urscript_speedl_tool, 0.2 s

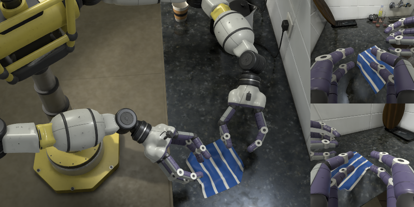R 67 1446 723, 81 47 -34, -39 0 -92, 59, tips 30 -42 235, 29 42 234, -29 43 235, -29 -43 235. L 239 1447 811, -20 47 -86, -97 0 23, 60, tips 29 43 235, 29 -43 235, -29 -43 235, -29 43 235. Camera 2420, -6 81 58, 100 7 0

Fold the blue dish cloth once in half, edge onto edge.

speedl(in_tool([-0.026, -0.043, -0.014, 0.21, 0.03, -0.11]), a=5) # right
rq_move(199) # right
set_thumb([0.000, 0.033, 0.000]) # right
set_index([0.000, -0.029, -0.002]) # right
set_middle([0.000, -0.039, -0.002]) # right
set_ring([0.000, 0.033, -0.003]) # right
speedl(in_tool([0.006, 0.005, 0.035, -0.02, 0.03, 0.00]), a=5) # left
rq_move(198) # left
set_thumb([0.000, -0.033, -0.002]) # left
set_index([0.000, 0.029, -0.003]) # left
set_middle([0.000, 0.032, -0.002]) # left
set_ring([0.000, -0.035, -0.005]) # left
